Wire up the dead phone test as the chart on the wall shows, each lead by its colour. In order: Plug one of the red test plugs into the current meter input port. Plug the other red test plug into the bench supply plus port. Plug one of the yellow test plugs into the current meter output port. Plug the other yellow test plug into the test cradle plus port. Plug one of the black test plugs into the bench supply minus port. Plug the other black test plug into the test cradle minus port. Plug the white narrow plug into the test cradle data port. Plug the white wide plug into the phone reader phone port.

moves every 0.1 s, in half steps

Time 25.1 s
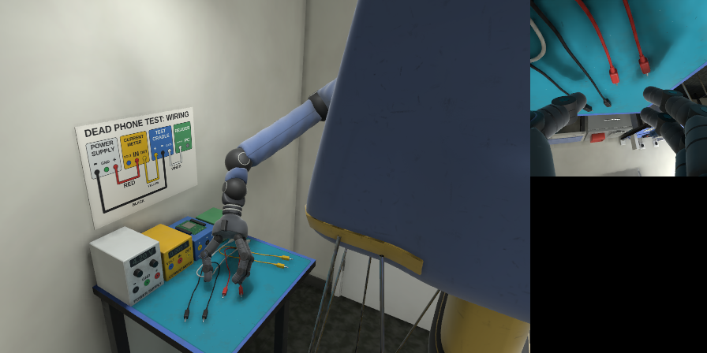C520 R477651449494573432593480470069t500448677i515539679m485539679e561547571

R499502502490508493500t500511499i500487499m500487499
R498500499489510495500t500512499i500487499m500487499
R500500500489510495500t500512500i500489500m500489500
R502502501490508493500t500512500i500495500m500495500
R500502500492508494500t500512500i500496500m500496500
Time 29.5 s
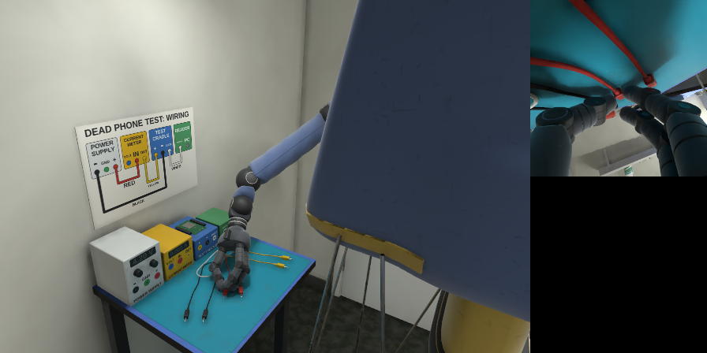C520 R477659451487555418588468465006t500486677i515515679m485513678e572557569

Rt500499500i500499499m500495500
Rt500501499i500497498m500499499
Rt500504498i500494498m500499499
Rt500507498i500493498m500498499
Rt500506498m500498499
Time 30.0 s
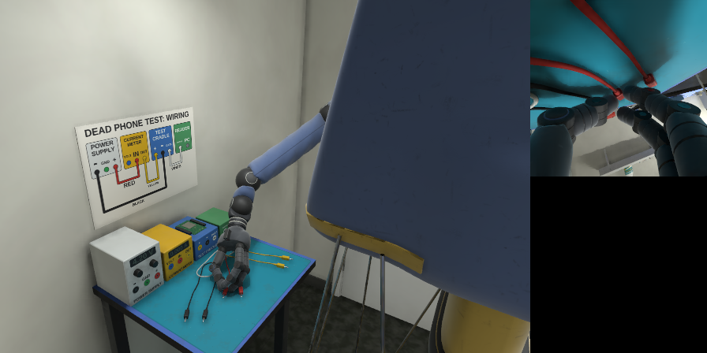C520 R477659451487556418588468465000t500489676i515515679m485508677e572557569

Ri500492497
R500500496501500498500m500499499
R499500497500500496500
R497500497499500493500
R497502497500500491500
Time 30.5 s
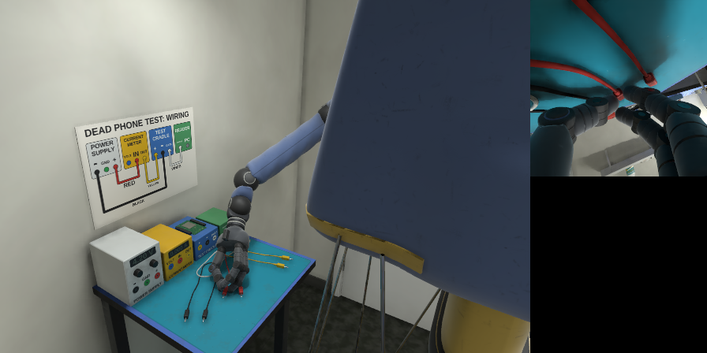C520 R477659450489555417586464465000t500489676i515515679m485507676e571557569

R499502497500500489500t500503499m500500501
R499502497499500488500i500493498
R499502497500500491500t500504499i500492497
hold
hold
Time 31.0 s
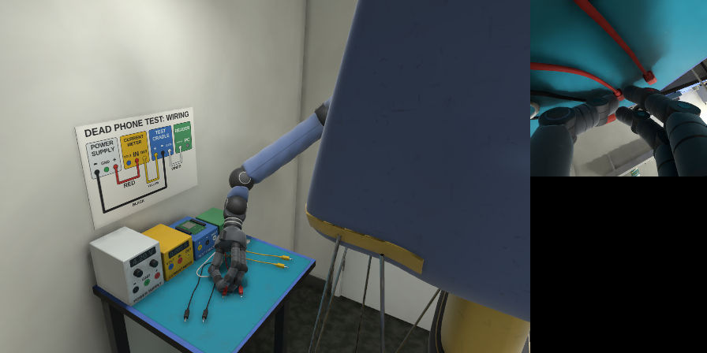C520 R476660450493556417584458465000t500489676i515515679m485507677e567557568

R503496497
R503492497t500506497i500489496m500498498
R503488497t500507497m500497498
R502482496t500505498i500491497m500499500
R501482498t500502499i500493497m500502501
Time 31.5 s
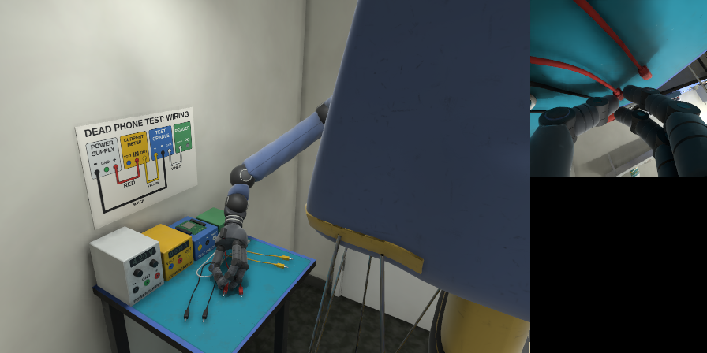C520 R477657450493556417584458465000t500489676i515515679m485505676e568556569

R499482497e498486505
R499482497
R497482497i500493498
R499484497
R499486497
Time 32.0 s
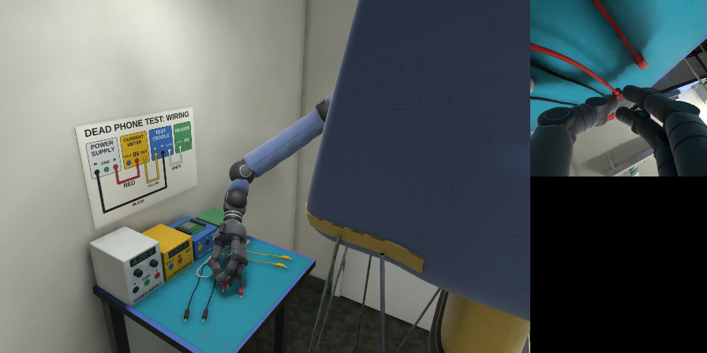C520 R476653450493556417584458465000t500488676i515514679m485507677e568553570

hold
hold
hold
R499496497498506499500
R498492499499512497500
R499492502501516498500
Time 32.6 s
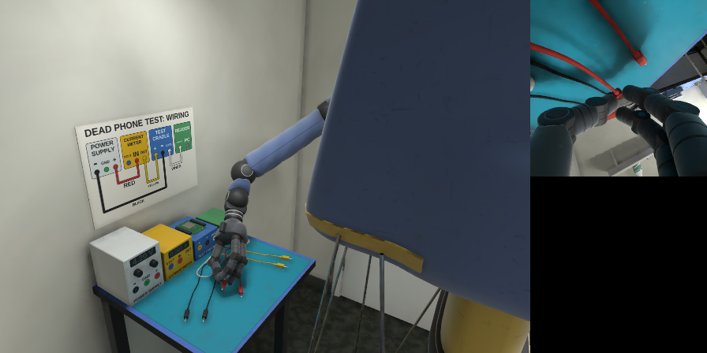C520 R476652450490555417582457462000t500488676i515514679m485507677e571554570

R499492502500518500500
R500492500500520500500
R498492504498522499500
R497492503499522497500
R497494503499524497500
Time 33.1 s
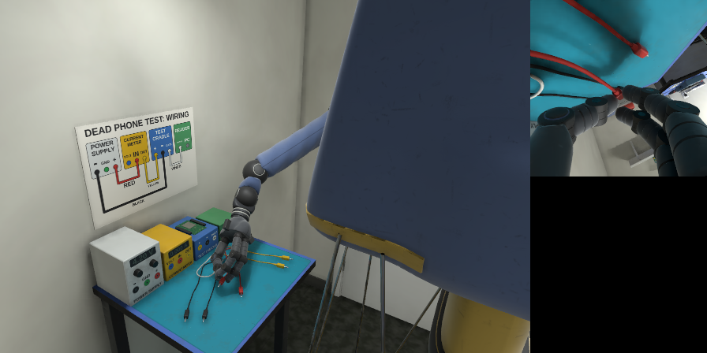C520 R475651452476556420573456448000t500488676i515514679m485507677e581556571

R495492502498526499500
R497492503500526500500
R497492503500526500500
R494492504498528499500
R496494505498530499500e545508498
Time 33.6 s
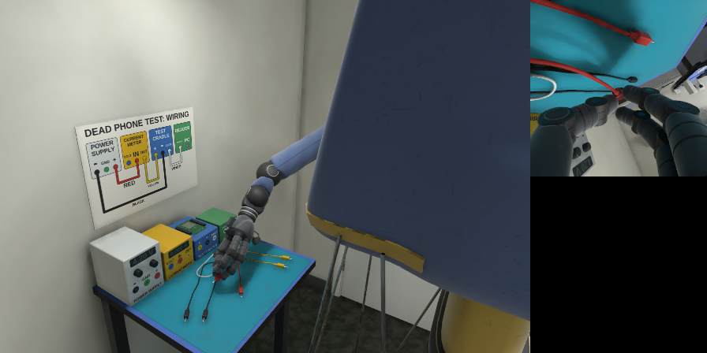C520 R473649454459555428558454432000t500488676i515514679m485507677e593559570

R496496505498530499500t500505498i500492497m500499500
R495494502498530499500
R491494505498532499500t500506497i500491496m500498499
R489496504498532499500t500507497i500490496m500498499
R489496504498532499500t500508497m500497499
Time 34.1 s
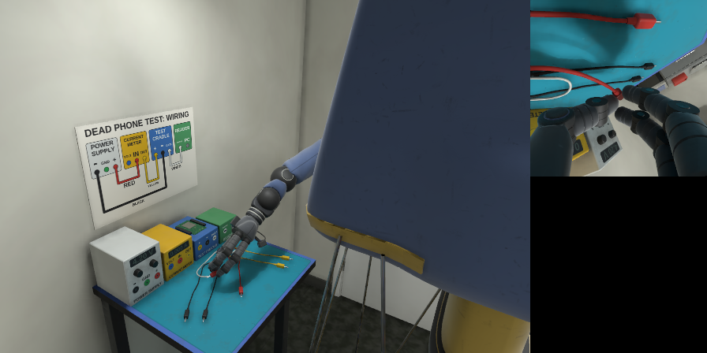C520 R471648456443555439538452421000t500489676i515514679m485506676e603563568

R490496502498534499500i500489496
R491498500498534499500
R489498500498534499500
R486498502497534501500
R486498502497534501500
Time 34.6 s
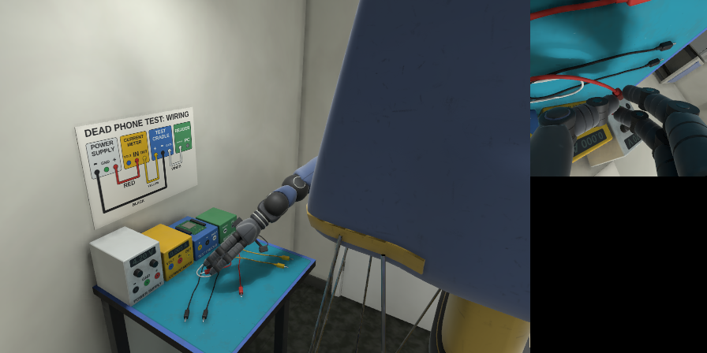C520 R467648458427555459510450414000t500489676i515514679m485504676e610571563

R486498502497534501500e512534473
R488498503498534499500
R488500503500534500500
R486500502499534502500
R484502502499534502500
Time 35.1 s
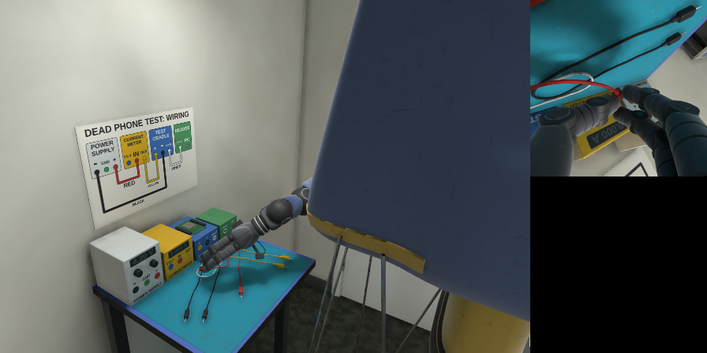C520 R463648461418555482484448416000t500489676i515514679m485504676e612581554

R484502502499532502500
R484502502499532502500
R484500502499532502500
R485500500499532502500e486558439
R485500500499532502500
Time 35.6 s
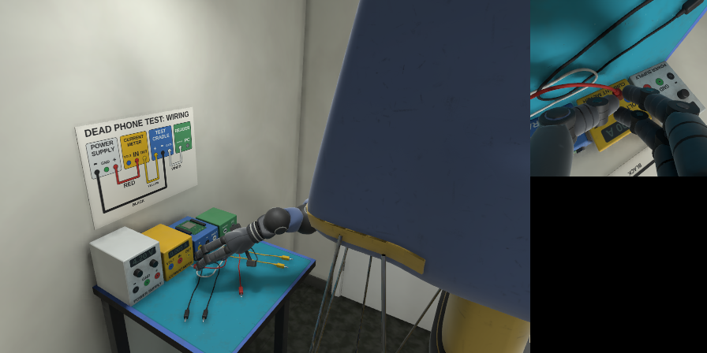C520 R459649463416554504462445426000t500490676i515514679m485504676e610596540

R485500500500530500500
R485500500500530500500
R487502501499528502500
R487502501501528503500
R485500500501526503500
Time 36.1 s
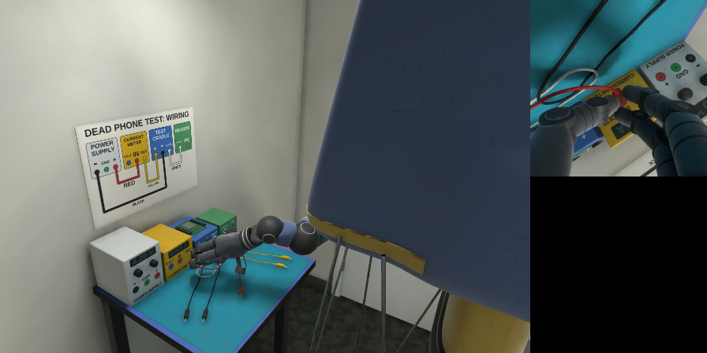C520 R455650465419554523445444439000t500490676i515514679m485504676e605610522

R486500498500524500500
R487500499502522501500
R487500499502514501500e473524457
R488500501502508501500
R489498504t500505498m500500499
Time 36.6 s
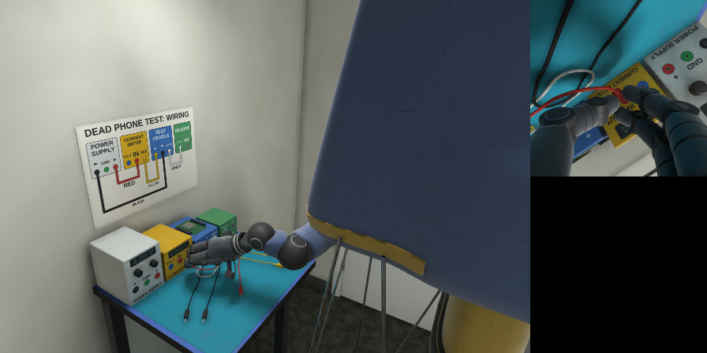C520 R452650466423554534437443448000t500490676i515514679m485504676e599617509

R491498500t500502500i500492497m500503501
Rt500501500
R497498497i500493497
Rt500503499i500499500m500499500
Rt500504498i500499500
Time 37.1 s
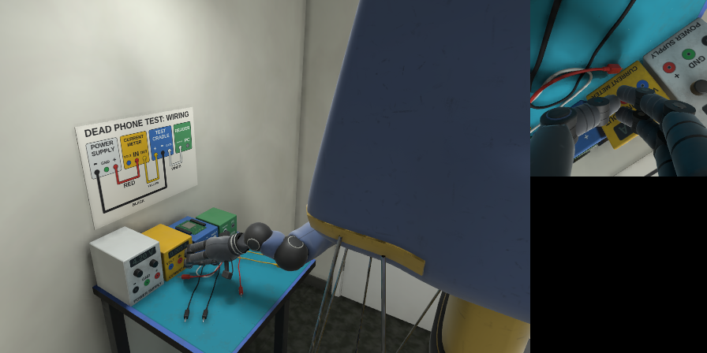C520 R451650466423554535436443448000t500491676i515507676m485506677e598617508

R501498498501498498500t500505498i500498500m500497499
R502498496501494494500t500506498i500497499m500497499
R500496496500492489500t500506498i500496499m500496499
R501494494500488485500t500506497m500495498
R501492494499486482500t500506497i500495498
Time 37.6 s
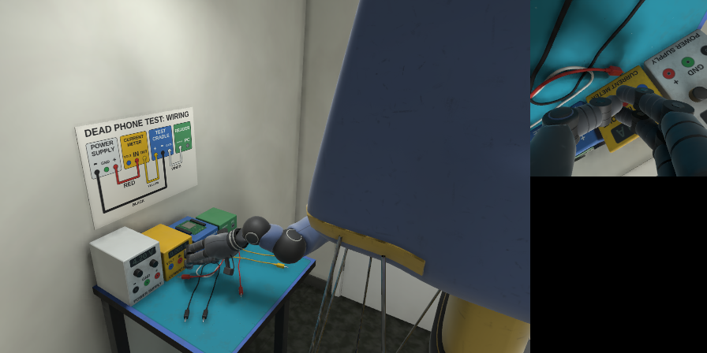C520 R451650465426560530435449443000t500494675i515506677m485506677e598616512

R500492496498484479500
R500494496497484477500
R499492493498484475500
R498490490500482476500e535506485
R498488490499482478500e562536425
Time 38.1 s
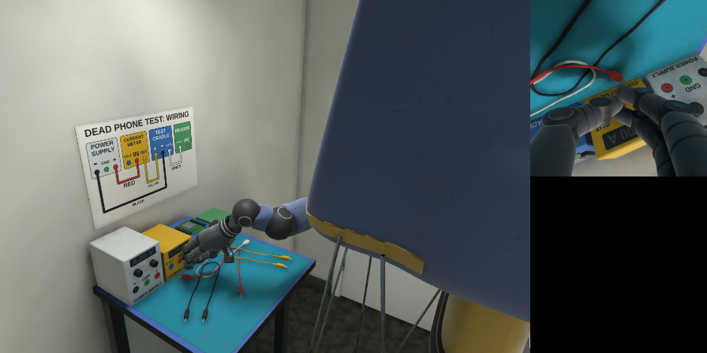C520 R451649464437575520435462434000t500494675i515506676m485506676e597612518

R500490489499482478500
R501492492499484478500
R502494495499484478500
R503496493498484479500
R501496492499484478500
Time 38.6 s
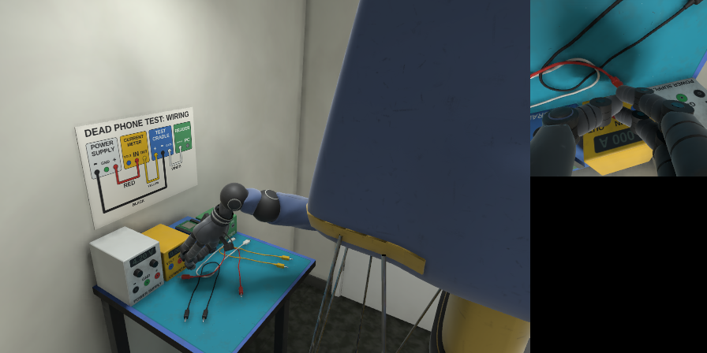C520 R452648463451586510439474425000t500494675i515506676m485506676e607628477

R499494493500482476500
R497492492501482474500e436514393
R495492491502482472500
R495492491502480472500
R495490491500480471500
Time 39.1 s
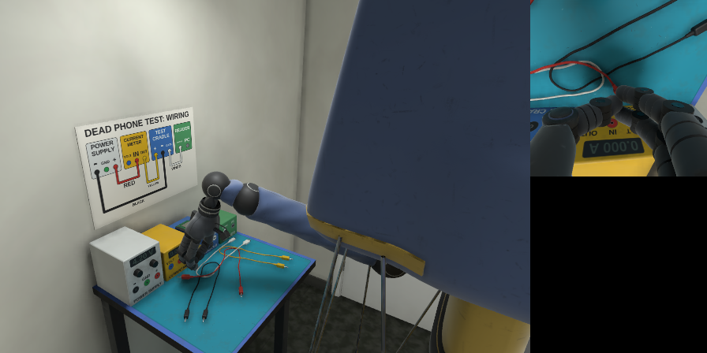C520 R452648462472596503449487415000t500494675i515506676m485506676e593631446

R494490489501482474500
R494490489501482474500
R496492489500484476500
R498492490499486478500
R497492492501486483500e457494509
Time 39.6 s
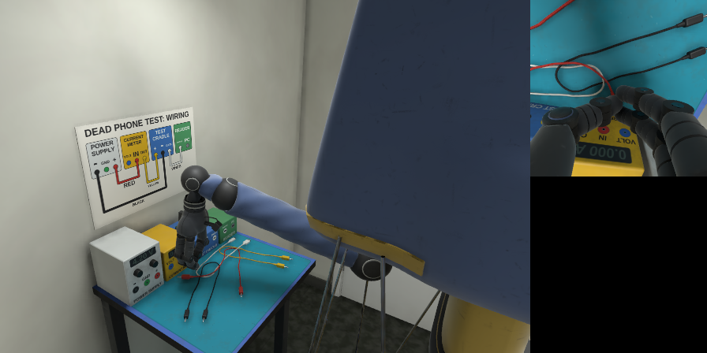C520 R452647460492600500461497408000t500494675i515506676m485506676e577630441

R496494494501490487500e469496525
R498496495500494491500e481496527
hold
hold
hold
hold
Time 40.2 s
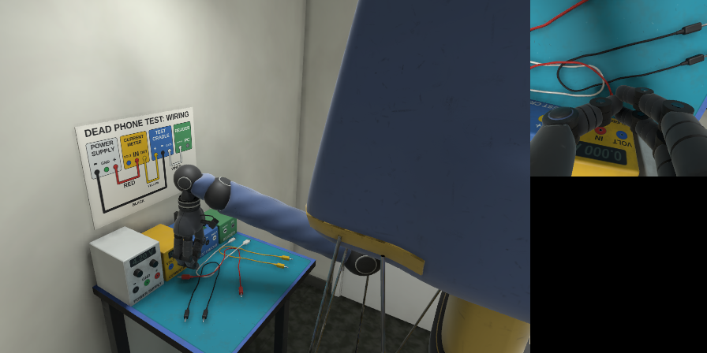C520 R452646459498600499464499407000t500494675i515506676m485506676e573629445

Rt500503499i500499500m500498500
Rt500485506i500514505m500514505
Rt500453511i500543510m500538509
Rt500427504i500569504m500564505
Rt500435496i500558499m500567497
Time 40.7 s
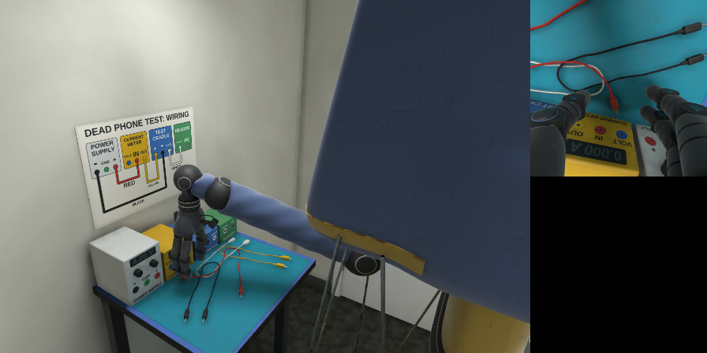C520 R452646459498600499464498407098t500436685i515558686m485554686e573629445

Rt500463493i500535495
Rt500482494i500523494m500525494
hold
Rt500495498i500509497m500505498
Rt500506499i500495498m500494499
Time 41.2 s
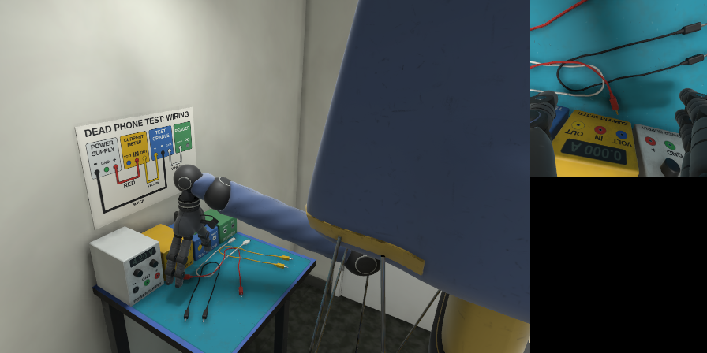C520 R452646459498600499464498407153t500409677i515589679m485590679e573629445

Rt500511499i500489499m500489499
Rt500511499i500490499m500489499
Rt500509499i500489499m500490499
Rt500507500i500489500m500488500
Rt500506500i500488500m500488500
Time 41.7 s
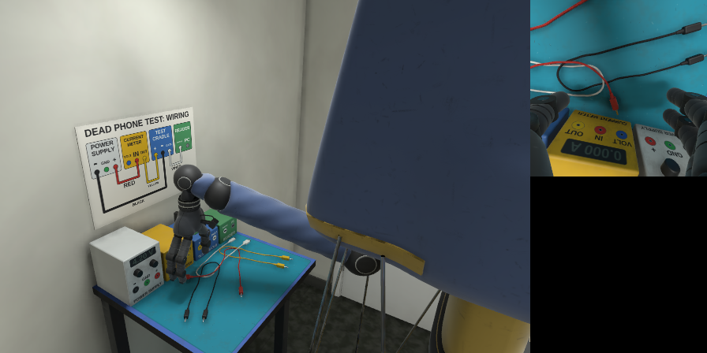C520 R452646459498600499464498407125t500424677i515572678m485572678e573629445

Rt500506500i500488500m500487500
Rt500507500i500488500m500488500
Rt500508500i500488500m500488500
Rt500508500i500488500m500488500
Rt500509500i500488497m500488497
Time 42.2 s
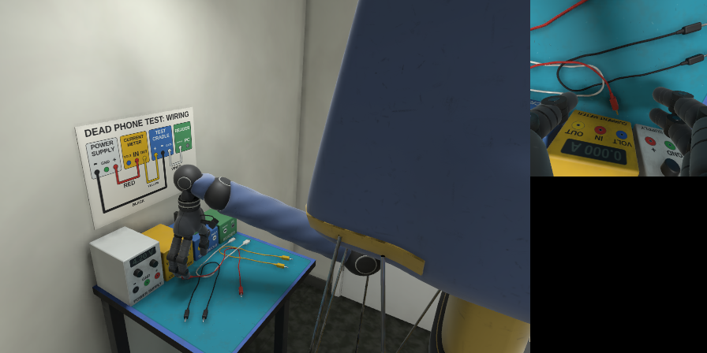C520 R452646459498600499464498407093t500436677i515551678m485551678e573629445

Rt500509500i500488492m500488492
Rt500510500i500487486m500487485
Rt500510500i500488486m500488486
Rt500510497i500489491m500489491
Rt500512490i500490496m500490496
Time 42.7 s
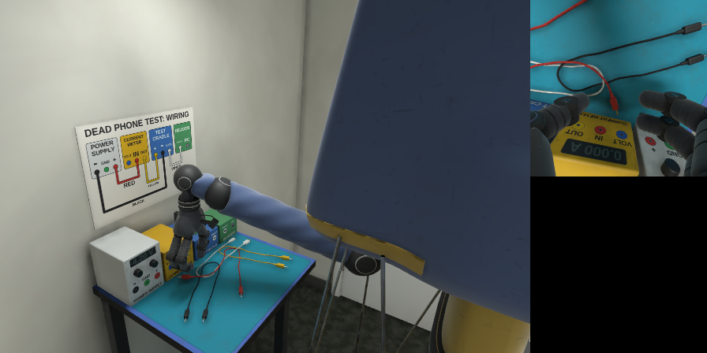C520 R452646459498600499464498407057t500452675i515531661m485531661e573629445

Rt500512485i500491499
Rt500512485i500494499m500494499
Rt500510491i500495499m500495500
Rt500508496
Rt500506500i500498500
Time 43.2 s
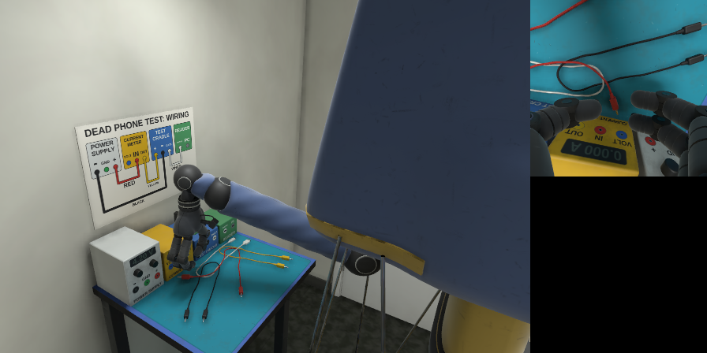C520 R452646459498600499464498407030t500470658i515522660m485523660e573629445

Rt500505500
Rt500503500
Rt500503499i500499499m500499499
Rt500502500i500501500m500499500
Ri500499500m500498500
Rt500503499i500497499m500497499
Rt500502500i500500501m500501500
Ri500501500
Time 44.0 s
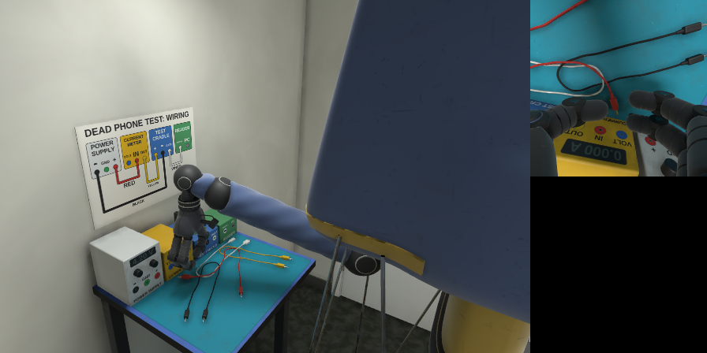C520 R452646459498600499464498407022t500477658i515521660m485521659e573629445

R501500498500498500500t500500501
R500504500500494500500i500501500
R497506501500492500500
R497508503501488498500
R498510505503486499500
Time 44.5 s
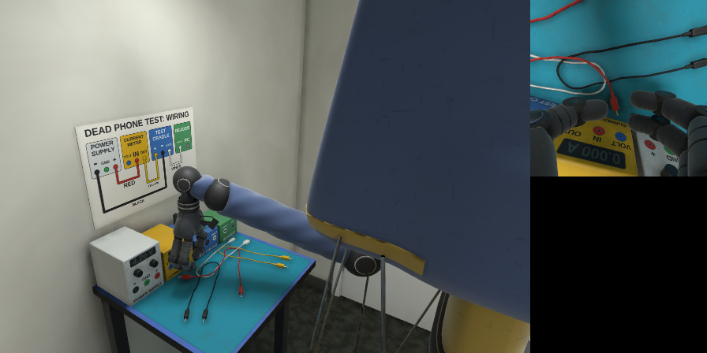C520 R451648460498600499471499404023t500477659i515522660m485522660e573629445

R495512506502486501500
R495512506500486500500
R495510506500486500500
R498510505502488501500
R498508505502488501500
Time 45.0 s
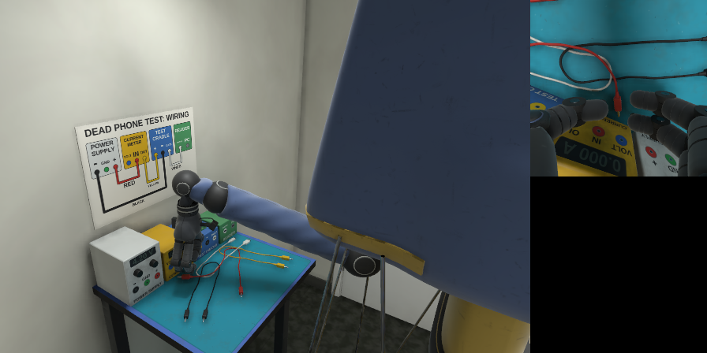C520 R450652463498600500483499401023t500477659i515522660m485522660e573629444

R498506504500492500500
hold
hold
hold
R503496497503502508500
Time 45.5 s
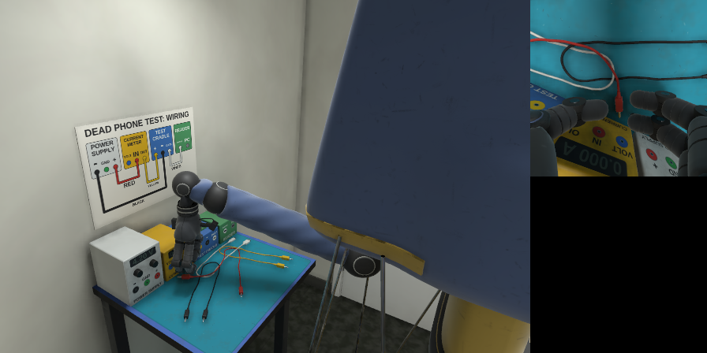C520 R450652463498600500486499401023t500477659i515522660m485522660e572629443

R506496496504506515500
R509496495506508520500
R511496496507510523500
R511498494506512525500
R510498493507512527500
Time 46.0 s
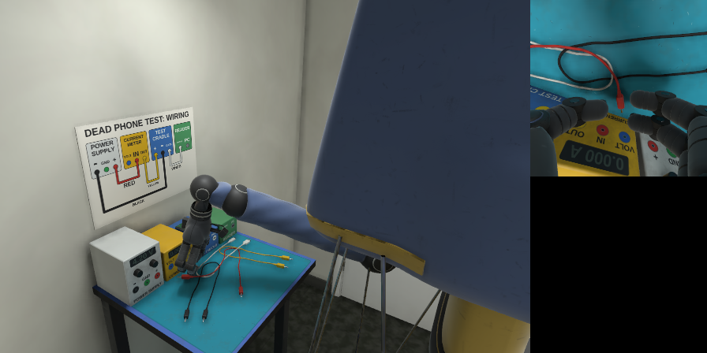C520 R452652463479598506477501403023t500477659i515522660m485522660e586631451

R509498495508512530500
R509498495507512529500
R507498494506510527500
R504496491505508524500
R503496493504508520500
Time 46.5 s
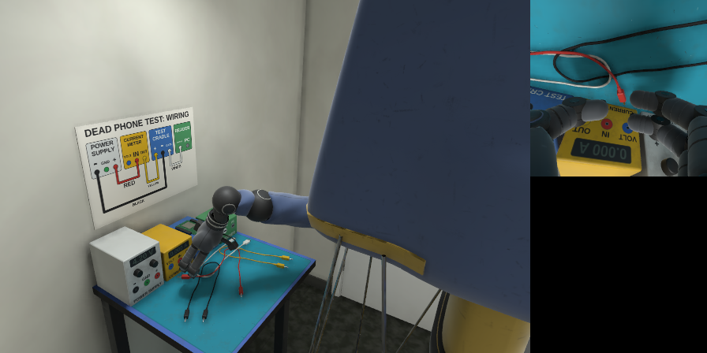C520 R453652462458589517466502406023t500477659i515522660m485522660e600626485

R503498493503506517500
R503496493502504514500
R502496490501504513500
R501494487501504513500
R499492487501502512500
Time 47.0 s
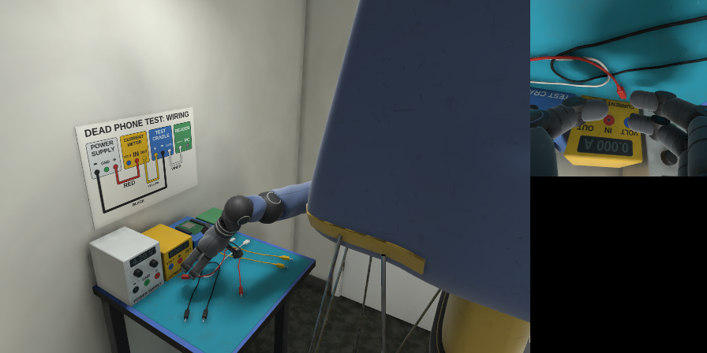C520 R454651461448582522461500408023t500477659i515522660m485522660e590608525

R500494491500502509500
R505500498501502507500
R506500501
R503498499500500500500
hold
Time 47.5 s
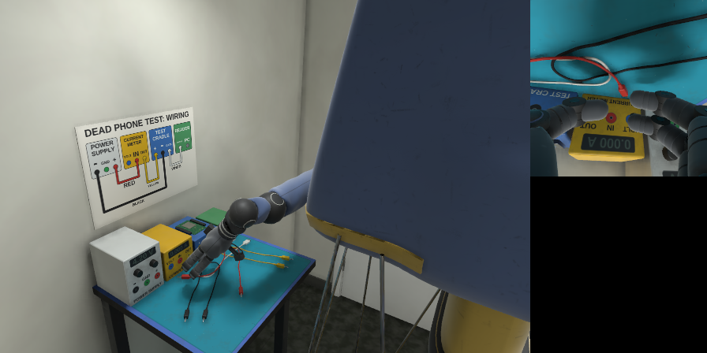C520 R455651462444580523460499408023t500477659i515522660m485522660e580596539

hold
hold
R497498497
Re502498505
hold
